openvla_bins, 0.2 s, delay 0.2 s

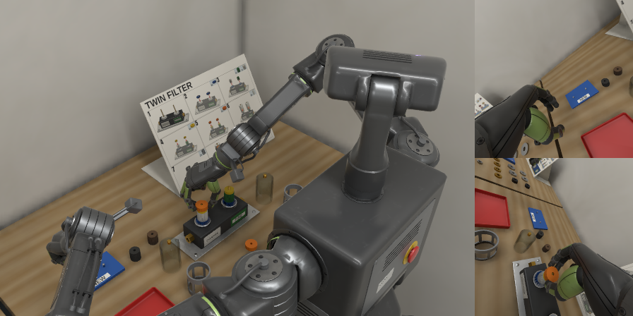R -91 119 1325, -1 78 62, -100 1 -3, 25, tips 15 27 124, 24 67 125, 6 67 125, -10 40 63, -21 39 57. L -316 221 1066, -1 78 62, 72 44 -53, 35, tips 15 -22 124, 24 -72 125, 7 -72 126, -10 -40 66, -21 -39 60. Base. Camera 1862, 1 -78 -62

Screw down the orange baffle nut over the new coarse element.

128 128 128 127 187 174 27 128 128 128 128 128 128 128 128 128 128 128 127 128 128 127 128 128 128 128 128 128 95 128 128 128 128 128 128 128 128 128 128 128 128 128 128 128 128 128 128
